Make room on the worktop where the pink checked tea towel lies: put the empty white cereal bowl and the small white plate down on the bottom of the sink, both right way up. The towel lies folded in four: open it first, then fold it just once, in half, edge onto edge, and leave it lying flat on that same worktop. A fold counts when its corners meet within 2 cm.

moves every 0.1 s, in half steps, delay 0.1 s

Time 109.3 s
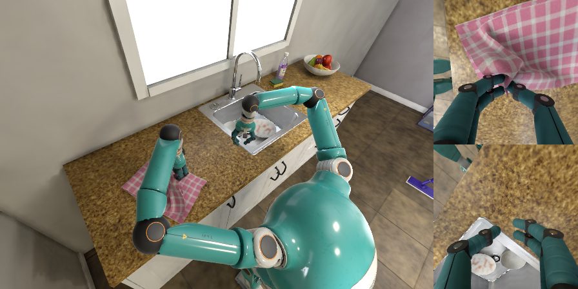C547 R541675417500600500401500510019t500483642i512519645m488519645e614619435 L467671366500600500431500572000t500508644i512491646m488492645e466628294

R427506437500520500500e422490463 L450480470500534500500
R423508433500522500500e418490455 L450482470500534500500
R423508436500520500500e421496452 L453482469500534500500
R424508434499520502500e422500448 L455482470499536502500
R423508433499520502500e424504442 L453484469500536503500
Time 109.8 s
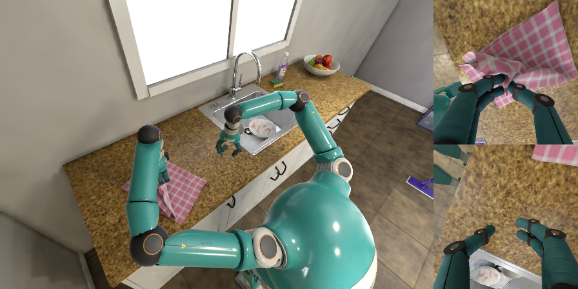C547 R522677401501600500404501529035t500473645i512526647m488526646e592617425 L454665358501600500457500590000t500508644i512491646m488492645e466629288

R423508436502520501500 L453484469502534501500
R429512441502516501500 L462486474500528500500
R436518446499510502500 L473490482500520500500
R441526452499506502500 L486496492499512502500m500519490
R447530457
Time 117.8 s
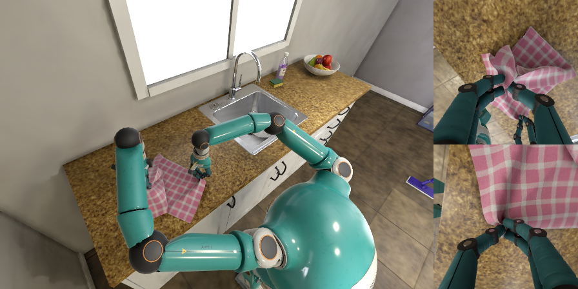C547 R492685377497600501410497544000t500491645i512503647m488504646e565625399 L442661350500600500486500599000t500508644i512491646m488492645e467629285

hold
hold
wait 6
R513478503503494502500 L500488490505506504500
R527454508509488504500 L503474477508514509500
R540432510515484507500 L506462466512522514500
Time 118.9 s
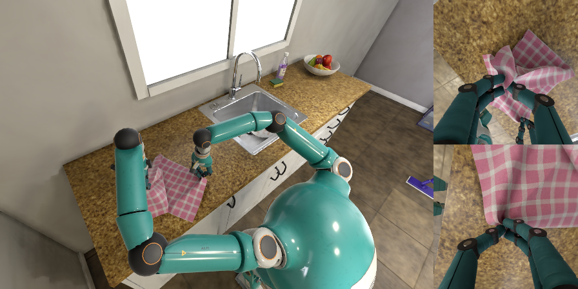C547 R495680378496600504408494539000t500491645i512503647m488504646e568621401 L442659348497600503491497600000t500508644i512491646m488492645e467629281

R548422509515480507500 L503456460512526517500
R550416510517480508500e549456522 L503454457514526518500
R550416513518480506500e544472528 L503454457514526518500
R552416515518478506500e546468522 L503456457512528517500
R552416515518478506500 L506458456511526519500
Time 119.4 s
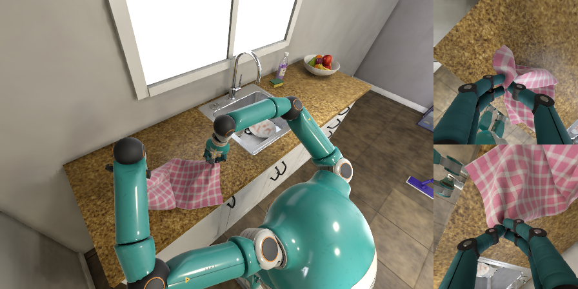C547 R509657382486597519403482519000t500491645i512503647m488503646e581609407 L443646336483597518518485597000t500508644i512491646m488493645e470632267

R559422512519476505500 L505462454511524519500
R563430510522474504500e555470517 L506464452512524517500
R568444509522474504500e550482523 L508470450512522517500
R571456509522474501500 L510474447509520517500
R572468508523474500500 L511478446509520517500e523526450
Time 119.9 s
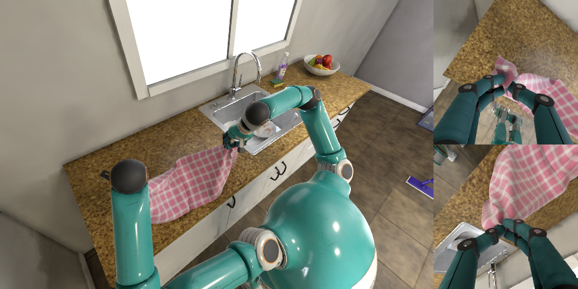C547 R524641385476592531403477493000t500491645i512503647m488503646e594603412 L445637324473591532540480590000t500508644i512491646m488493645e474636256

R574476506524474498500 L511484446508518516500e527524448
R574480506522474497500 L511488446506514515500e530520450
R574484506522474497500 L512490449506512515500e535518451
R574492509521474496500 L512498451505512514500e538520451
R570500508518474496500 L510508454503512510500e541518453
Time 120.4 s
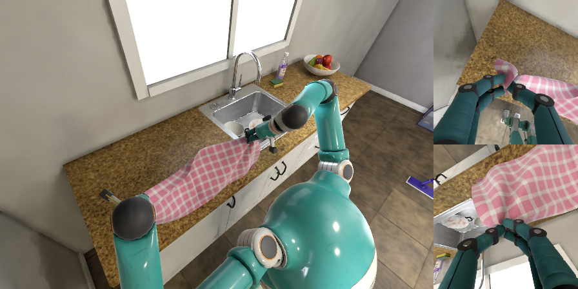C547 R544635387466584544408482464000t500491645i512503647m488503646e610599417 L448633310464583543555482581000t500508644i512491646m488493645e482643242

R550522510508480493500 L502530468498510503500e534518463
R525546514497490488500 L495550484490508497500
R503558515490496487500 L490558500488504493500
R492560517487500487500 L486560509486500489500
R485560523486500489500 L483560519487500487500
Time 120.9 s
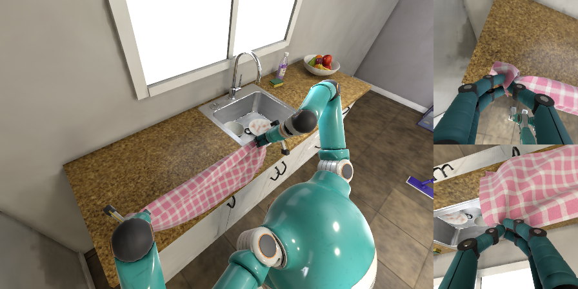C547 R553645390467586540413489452000t500491645i512503647m488503646e618603424 L447644304468586540561487578000t500508644i512491646m488493645e489647234

R476560532486500489500 L475560529486500489500
R467556540486500489500 L467556540486500489500
R463554545486500489500 L462554546487500490500
R462552546487500490500 L464552548489500491500
R462550549489500491500e489538521 L464550548489500491500
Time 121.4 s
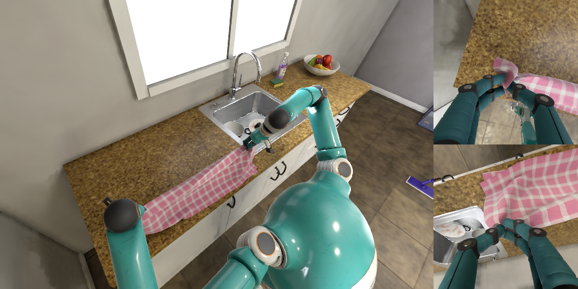C547 R545661400477593528412492453000t500491645i512503647m488503646e614614433 L439661314478593528560491579000t500508644i512491646m488493645e484643239

R461550548489500491500e487534517 L461548548489500491500
R461548548489500491500e483534515 L461548548489500491500
R462546546490500493500 L464546548489498491500
R464544548490500493500 L465544546490498493500
R465542546490500493500 L465540546492500494500
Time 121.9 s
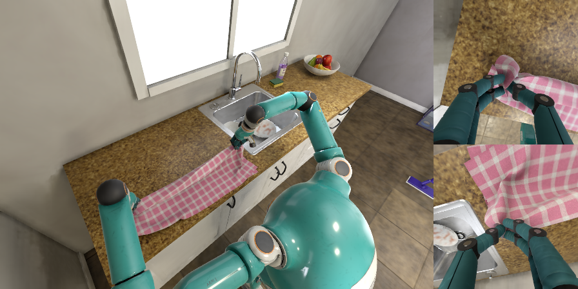C547 R535674413486597518411495454000t500491645i512503647m488503646e609625437 L429674327487598517559494581000t500508644i512491646m488493645e474640254

R463542545492500494500 L462542546492500494500
R462542546492500494500 L462542546491500496500
R462542546492500494500 L465542546491500496500
R465540546492500494500 L465540546492500494500e479500570
R466540544492500494500 L465540546492500494500e481504574
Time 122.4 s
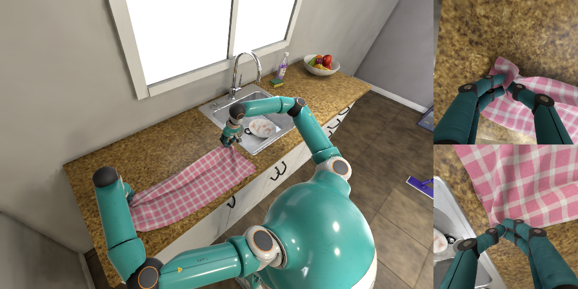C547 R525686426493599509411498454000t500491645i512503647m488503646e602634439 L419686339493599509559497581000t500508644i512491646m488493645e465641272

R469534537494500495500 L470532540494500495500
R475528529495500496500 L477528527495500496500
R488514516 L486514515497500500500
hold
hold
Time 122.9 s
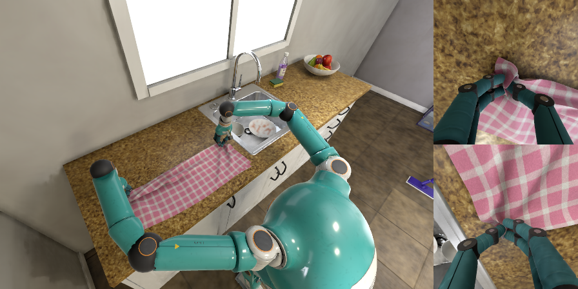C547 R519693433497600504411499455000t500491645i512503647m488503646e595641438 L413693347497600504559499581000t500508644i512491646m488493645e462643288

L500500500500500500500
hold
hold
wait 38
R500498500t500525485i500479488m500482490 L500500500t500479487i500518491m500516492
R500496500t500510493i500494494m500497496 L500498500t500493495i500506496m500504497
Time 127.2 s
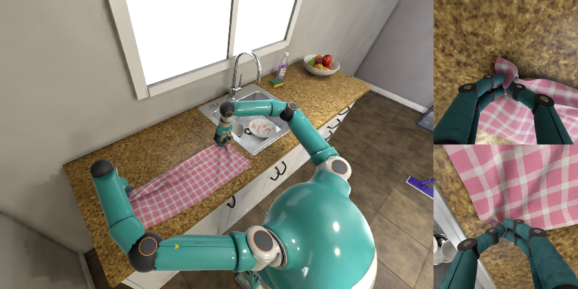C547 R519693433497600504411499455000t500491645i512503647m488503646e595641438 L413693347497600504559499581000t500508644i512491646m488493645e462643288

R499494502t500491499i500514499m500515500 L500496500t500511501i500490500m500488501
R499494502t500482501i500520500m500522501 L499496502t500519502i500483501m500481502
R498496499t500479502i500524501m500523502 L499496502t500521502i500481501m500480502
R498496499t500486502i500516501m500514501 L500494500t500514501i500488501m500487501
R500496500t500495500i500507500m500505500e500490497 Lt500505500i500496500m500495500
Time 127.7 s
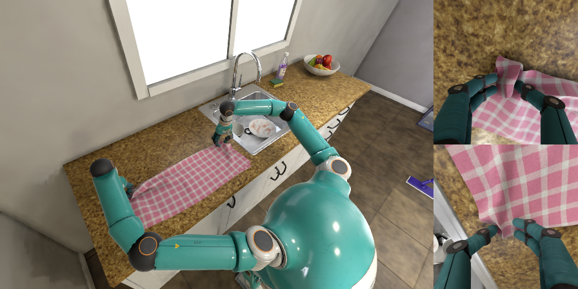C547 R519692433497600504411499455032t500474645i512523647m488524647e595640438 L413692347497600504559499581033t500526645i512476646m488476646e462643288

R500496500 L498496499
Rt500501500 Lt500499500m500501500
L500500500t500494499i500505499m500505499
Lt500489497i500509498m500509498
Lt500488497i500510498m500510498
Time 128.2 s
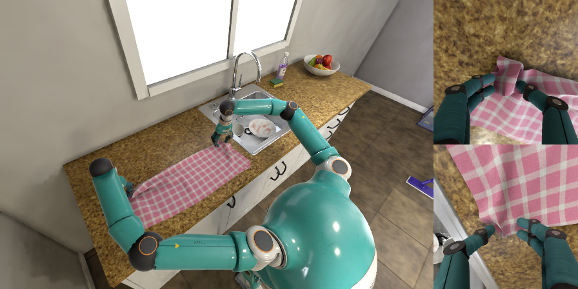C547 R518691433497600504411499455037t500473646i512527647m488527647e595639437 L413691347497600504559499581029t500523644i512477646m488477646e462642288

R500496500t500501500i500499500 L501496498t500503501i500497501m500498501
R501476498m500499500 L501476498
R501452498500496500500 L501452498
R510448493500480500500 L504450491500492500500
R518460483501462498500 L506464482498482499500i500499500
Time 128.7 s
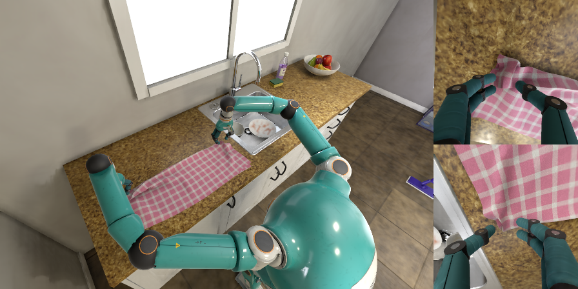C547 R519684433496600504412499452035t500473646i512526647m488526647e595637437 L413684347497600504558498582033t500526645i512475647m488476647e462641289

R522480481500452497500 L509480479498480499500m500499500
R523496480498450499500 L507494480498482499500
R523504480500448497500e521500509 L507500480498482499500
R523502480500448497500 L509502479498480499500
R524502478500448497500 L509504479498480499500
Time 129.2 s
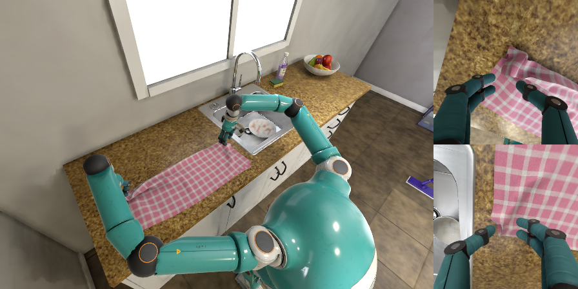C547 R525681427497600502444500417035t500474646i512526647m488526647e599635438 L415680341497600502542499591034t500526645i512475647m488475647e463639284

R523504480498448499500 L507504478498478499500
R523504480498448499500 L509504479498480499500
R523504480500450497500 L510504477498480499500
R523504480501450498500e514502505 L510504477498480499500
R523504480498448499500e516498505 L509502479498480499500
